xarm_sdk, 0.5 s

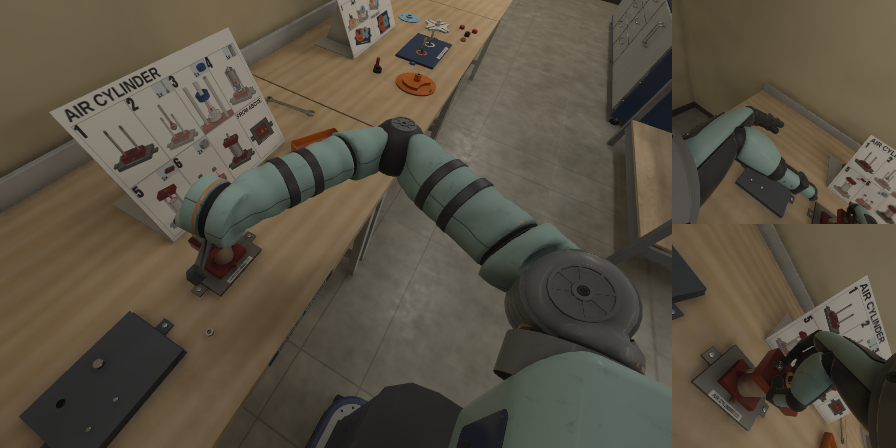R 568 -142 116, 0 -20 -98, 100 2 0, 10, tips 15 24 91, 14 56 92, 5 37 62. L 480 152 354, 52 -74 -43, -70 -66 27, 81, tips 13 10 103, 18 -89 104, 3 -89 105. Base. Camera 255 17 596, 24 -54 -81, -85 -52 10
right.set_servo_cartesian([567.9, -142.3, 115.6, -179.8, 11.7, 91.2])
right.set_gripper_position(109)
right.move_thumb(14.6, 23.6, 90.6)
right.move_index(14.3, 56.3, 91.9)
right.move_middle(5.2, 36.7, 61.9)
left.set_servo_cartesian([480.4, 151.8, 353.6, 147.4, -59.4, -18.0])
left.set_gripper_position(850)
left.move_thumb(12.7, 10.3, 103.3)
left.move_index(17.8, -89.0, 104.3)
left.move_middle(3.4, -89.5, 105.3)
base.move(0.0, 0.0, 0.0)

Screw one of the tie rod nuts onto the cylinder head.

right.set_servo_cartesian([571.0, -131.8, 117.4, -179.7, 11.8, 91.2])
right.set_gripper_position(113)
right.move_thumb(14.5, 23.0, 90.6)
right.move_index(14.0, 56.1, 91.7)
right.move_middle(5.2, 36.2, 61.2)
left.set_servo_cartesian([481.4, 154.3, 352.8, 147.3, -59.4, -17.9])
base.move(-0.1, -0.2, 0.0)
